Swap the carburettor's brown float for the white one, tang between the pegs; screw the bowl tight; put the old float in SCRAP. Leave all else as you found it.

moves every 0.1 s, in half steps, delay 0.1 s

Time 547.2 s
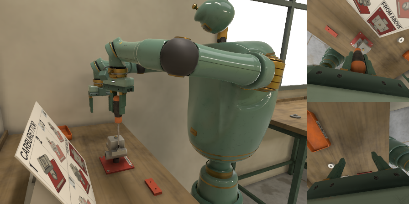C513 R437575497498600500590501544080e482520555 L469555428498600499413499549029e516501373

L502504500500388500500
L502504500500388500500
L502504500500388500500
L500504500500388500500
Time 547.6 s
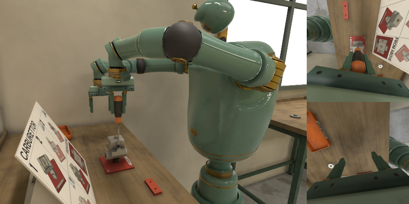C513 R437575498498600500590501544080e482520555 L470555428499600499406499465029e517493374

L502504500500388500500
L502504500500388500500
L502504500500388500500
L502504500500388500500
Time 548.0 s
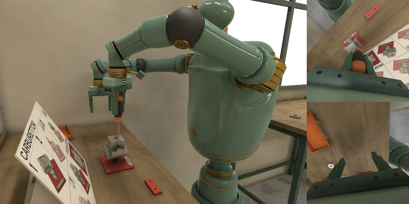C513 R437575498498600500590501544080e482520555 L471555428500600499465499406029e519484377

L502504500500388500500e504478514
L502502500500396500500e500496504
L502496498500434500500
L502488498500484500500
